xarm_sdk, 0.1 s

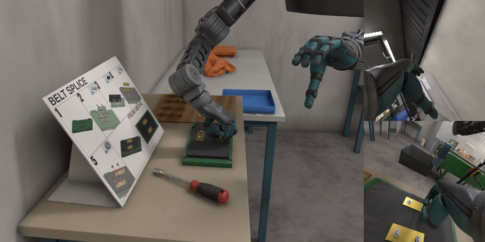R 458 -10 22, -6 -7 -100, -67 75 -1, 0, tips 18 35 106, 19 56 108, 7 43 68, -10 40 60. L 539 324 299, 79 22 -57, -55 -15 -82, 96, tips 15 12 123, 21 -106 124, 4 -106 125, -13 -107 122. Base. Camera 1045 698 479, -49 -78 -39, -84 54 -2
right.set_servo_cartesian([458.3, -10.0, 22.5, -179.2, -5.0, -138.3])
right.set_gripper_position(0)
right.move_thumb(17.5, 34.8, 106.1)
right.move_index(18.6, 55.5, 108.2)
right.move_middle(6.7, 43.5, 68.3)
right.move_ring(-9.7, 40.1, 60.0)
left.set_servo_cartesian([538.5, 324.4, 299.4, -124.9, 0.2, -74.7])
left.set_gripper_position(850)
left.move_thumb(15.0, 12.0, 123.1)
left.move_index(21.1, -105.7, 124.2)
left.move_middle(4.0, -106.2, 125.3)
left.move_ring(-12.5, -106.9, 121.6)
base.move(0.0, 0.0, 0.0)

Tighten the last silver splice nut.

right.set_servo_cartesian([459.7, -11.5, 21.5, -176.9, -4.2, -166.5])
right.move_thumb(17.9, 42.1, 102.3)
right.move_index(20.1, 48.3, 104.1)
right.move_middle(6.7, 43.5, 66.1)
right.move_ring(-9.7, 41.1, 57.8)
left.set_servo_cartesian([538.6, 324.5, 299.3, -124.9, 0.3, -74.6])
left.move_thumb(15.0, 11.9, 123.1)
left.move_index(21.1, -105.6, 124.2)
base.move(-0.1, -0.1, 0.0)
